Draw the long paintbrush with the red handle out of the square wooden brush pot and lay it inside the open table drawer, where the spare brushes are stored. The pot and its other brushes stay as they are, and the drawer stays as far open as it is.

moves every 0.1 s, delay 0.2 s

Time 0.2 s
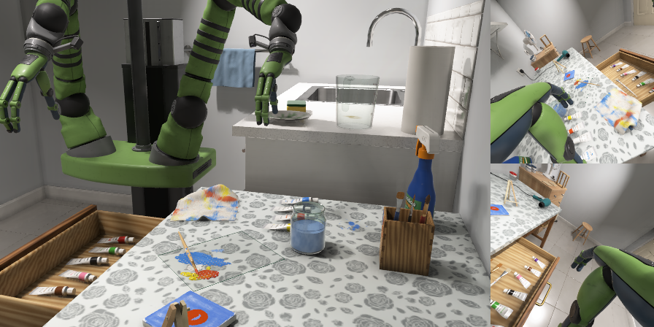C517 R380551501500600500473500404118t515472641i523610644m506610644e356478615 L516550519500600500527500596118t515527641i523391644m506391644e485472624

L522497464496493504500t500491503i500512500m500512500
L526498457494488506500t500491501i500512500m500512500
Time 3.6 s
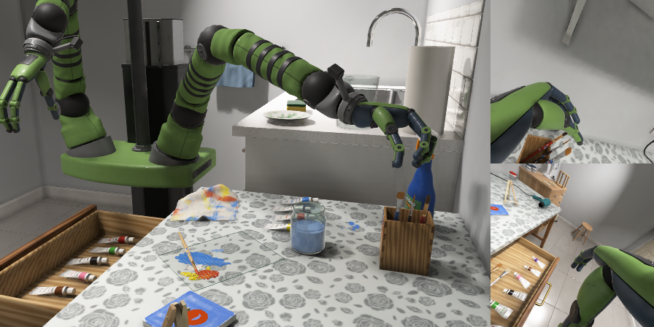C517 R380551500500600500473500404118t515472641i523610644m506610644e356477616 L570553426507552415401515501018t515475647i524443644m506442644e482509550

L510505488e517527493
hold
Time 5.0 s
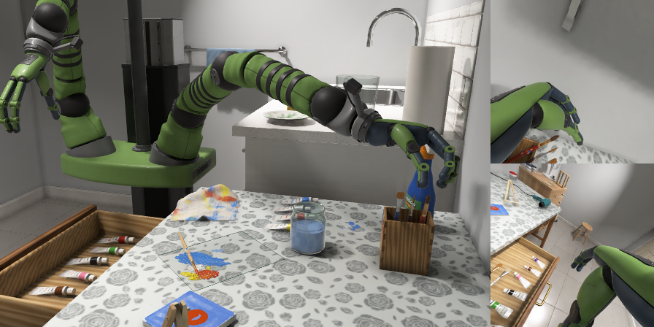C517 R380551500500600500473500404118t515472641i523610644m506610644e356477616 L576557417511549413401512494018t515475647i524443644m506442644e491525544

L499498502
hold
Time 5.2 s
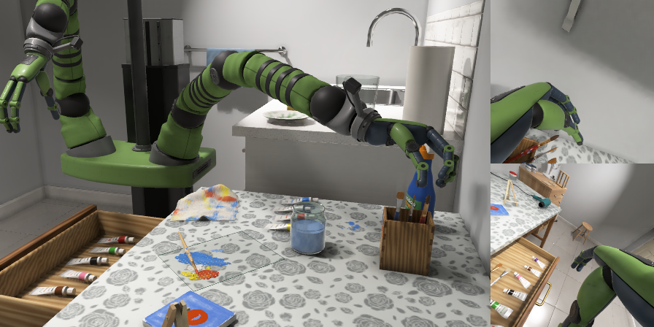C517 R380551500500600500473500404118t515472641i523610644m506610644e356477616 L576557417511549413401512494018t515475647i524443644m506442644e491525544

hold
L501503504
L504508507
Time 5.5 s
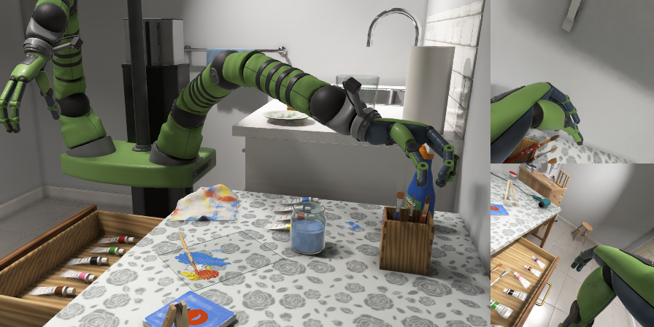C517 R380551500500600500473500404118t515472641i523610644m506610644e356477616 L576557417511549413401512494018t515475647i524443644m506442644e491524544

L506515510
L507517511
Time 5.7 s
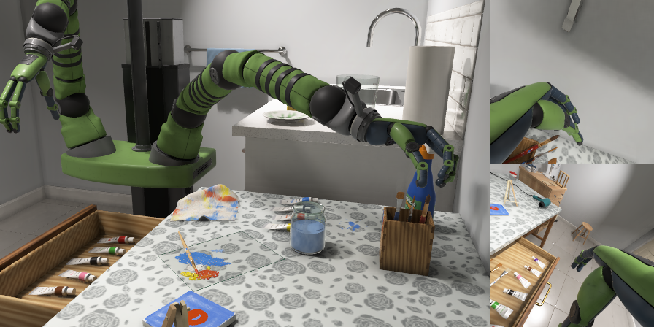C517 R380551500500600500473500404118t515472641i523610644m506610644e356477616 L576557418511549413401512494018t515475647i524443644m506442644e490524544

L507518511
L506517510
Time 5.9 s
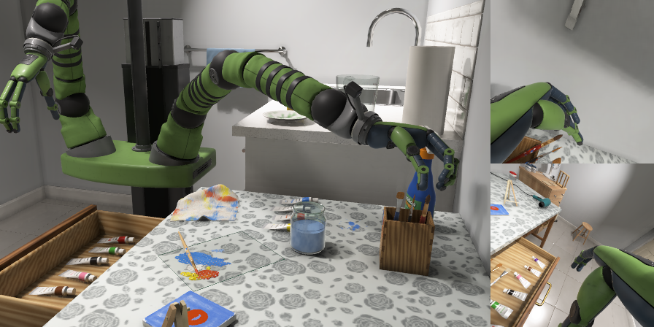C517 R380551500500600500473500404118t515472641i523610644m506610644e356477616 L577560419511549413401512494018t515475647i524443644m506442644e490525543

L507516509
L506516509
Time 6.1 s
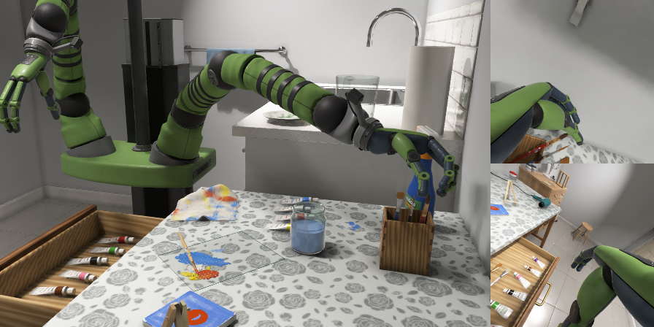C517 R380551500500600500473500404118t515472641i523610644m506610644e356477616 L578563421511549413401512494018t515475647i524443644m506442644e489525543

L505515510
L503515510
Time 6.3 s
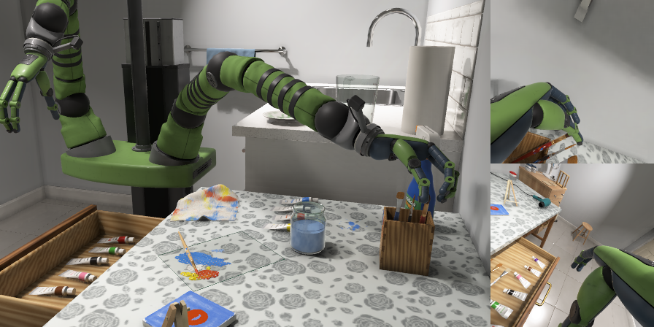C517 R380551500500600500473500404118t515472641i523610644m506610644e356477616 L580566422511549413401512494018t515475647i524443644m506442644e488526542

L502513509
L502511509
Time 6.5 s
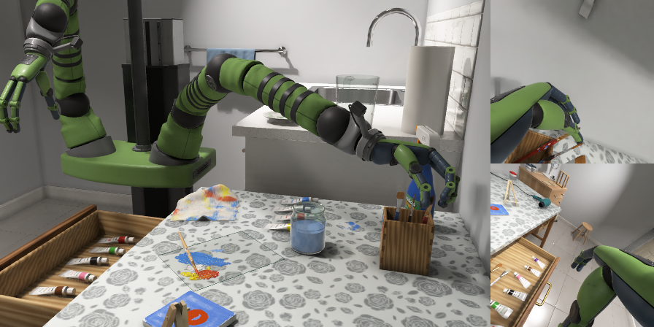C517 R380551500500600500473500404118t515472641i523610644m506610644e356477616 L581569423511549413401512494018t515475647i524443644m506442644e487527541

L501507506
hold
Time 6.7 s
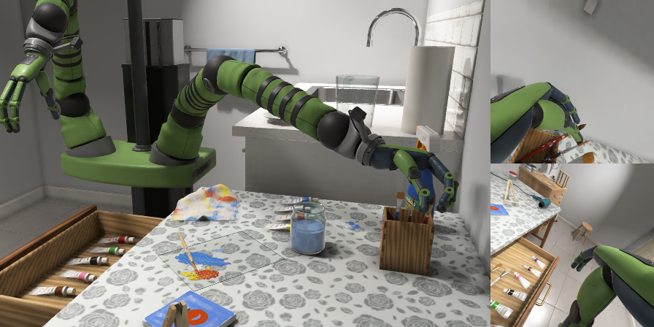C517 R380551500500600500473500404118t515472641i523610644m506610644e356477616 L581572425511549413401512494018t515475647i524443644m506442644e485528540

hold
Lt500498500i500502500m500503500
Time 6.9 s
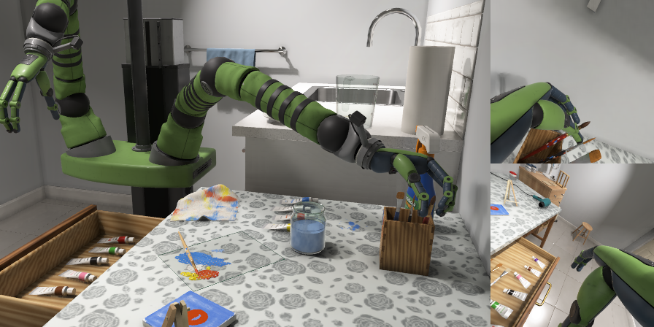C517 R380551500500600500473500404118t515472641i523610644m506610644e356477616 L581573426511549413401512494018t515475647i524443644m506442644e484529539

Lt500496499i500505500m500505500
Lm500505500
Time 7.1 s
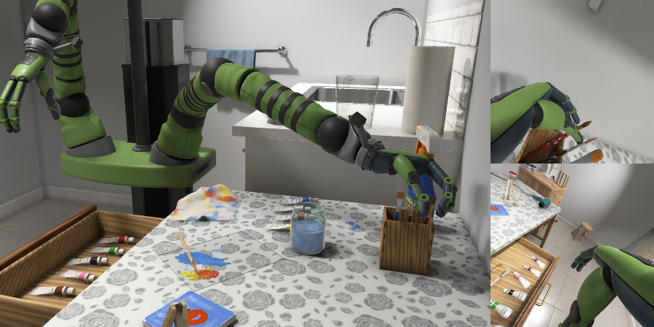C517 R380551500500600500473500404118t515472641i523610644m506610644e356477616 L582573426511549413401512494017t515475647i524443644m506443644e484529539

Lt500495499i500505500m500505500
Lt500495499i500505500m500505500
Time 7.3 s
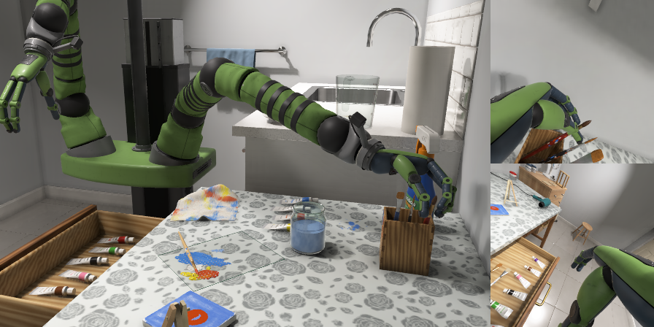C517 R380551500500600500473500404118t515472641i523610644m506610644e356477616 L582573426511549413401512494010t515471646i524447644m506447644e484529539

Lt499500500i499501500m500501500
Lt500497500i499502499m500501499
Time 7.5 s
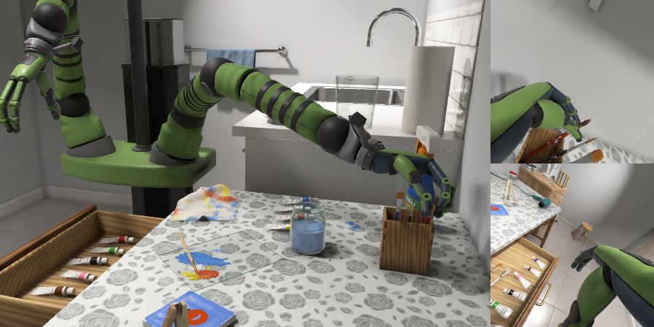C517 R380551500500600500473500404118t515472641i523610644m506610644e356477616 L582573426511549413401512494006t515469646i524448644m506448644e484529539

Lt500493500i498504498m500502498
Li499504498
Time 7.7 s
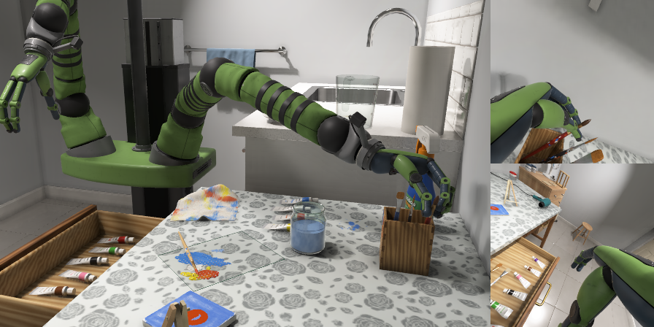C517 R380551500500600500473500404118t515472641i523610644m506610644e356477616 L582573426511549413401512494007t515470646i523448644m506448645e484529539

Lt500492500i499505498m500503499
hold
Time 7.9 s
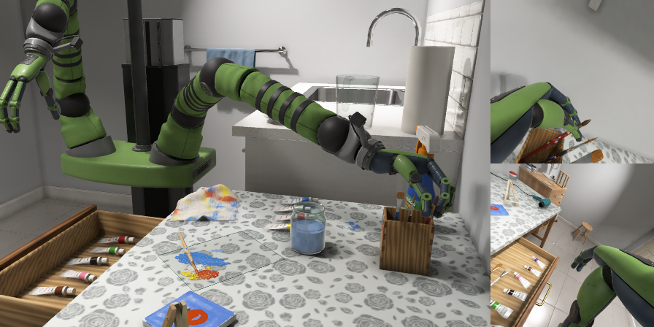C517 R380551500500600500473500404118t515472641i523610644m506610644e356477616 L582573426511549413401512494006t515469646i523448644m506448644e484529539

hold
L499493499m500503498
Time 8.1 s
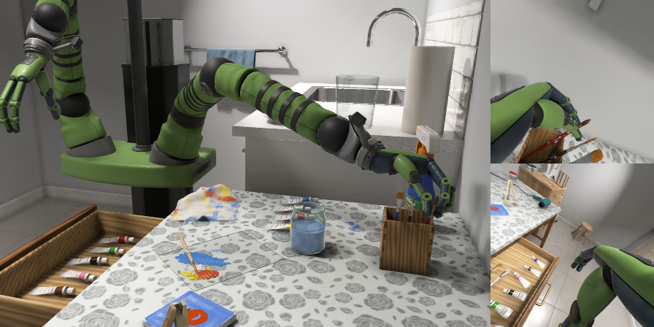C517 R380551500500600500473500404118t515472641i523610644m506610644e356477616 L582573426511549413401512494005t515468646i523449644m506448644e484529539

L498486497
L497476494
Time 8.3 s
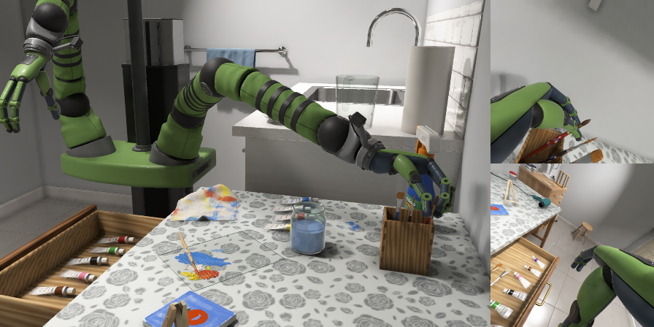C517 R380551500500600500473500404118t515472641i523610644m506610644e356477616 L582573426511549413401512494005t515468646i523449644m506448644e484529539

L494467492
L490458492
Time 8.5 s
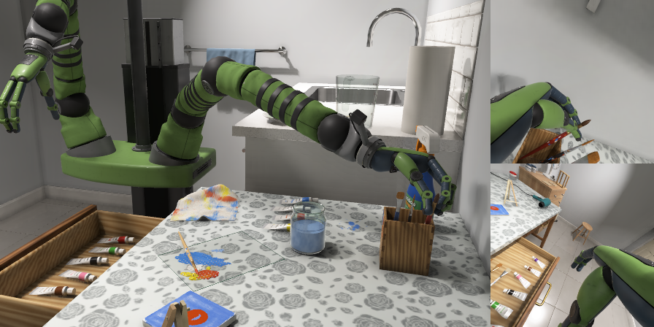C517 R380551500500600500473500404118t515472641i523610644m506610644e356477616 L582571425511549413401512494005t515468646i523449644m506448644e485528540

L487451494
L483450497
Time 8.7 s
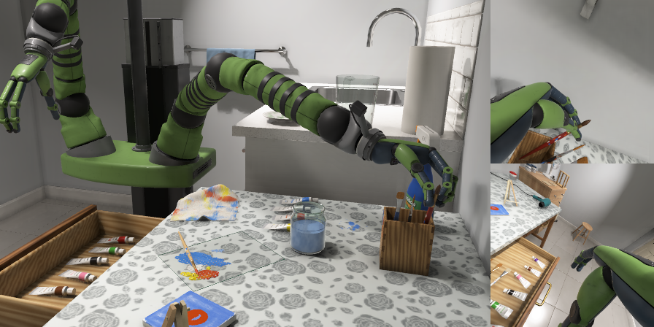C517 R380551500500600500473500404118t515472641i523610644m506610644e356477616 L580564423511549413401512494005t515468646i523449644m506448644e489524543

L482454499e500479512
L483462501500501500500e496483509
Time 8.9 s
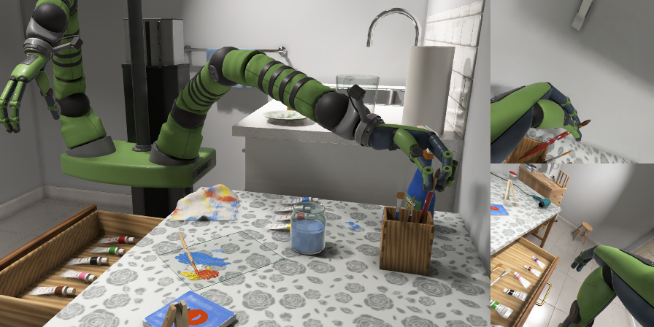C517 R380551501500600500473500404118t515472641i523610644m506610644e356477616 L578556422511549413401512494005t515468646i523449644m506448644e490520546

L486470501e496488506
L492481502e499493504
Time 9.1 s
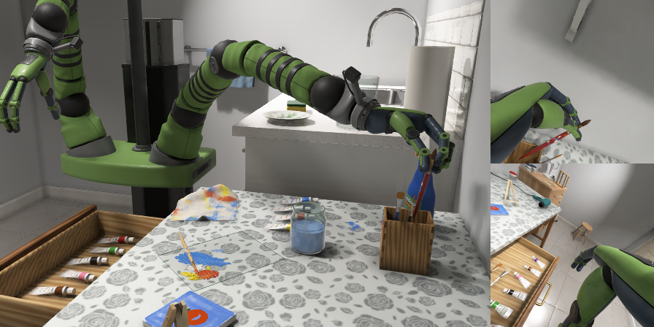C517 R380551501500600500473500404118t515472641i523610644m506610644e356477616 L575549422511549413401512494005t515468646i523449644m506448644e490517548

Le500497502
hold
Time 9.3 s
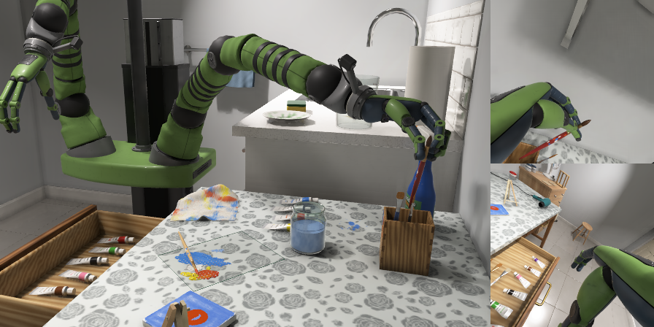C517 R380551500500600500473500404118t515472641i523610644m506610644e356478616 L573545422511549413401512495005t515468646i523449644m506448644e489515549

hold
R497499502 L487500503t502491500i499505498
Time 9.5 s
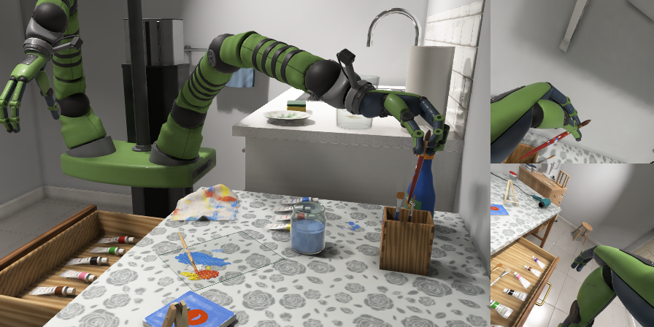C517 R380551500500600500473500404118t515472641i523610644m506610644e356477616 L573545422511549413401512495005t515468646i523449644m506448644e489514549

R494499503 L474501506t502485499i498508497m499505498
R487499505 L456501510501500500500t502483498i498510496m499506497
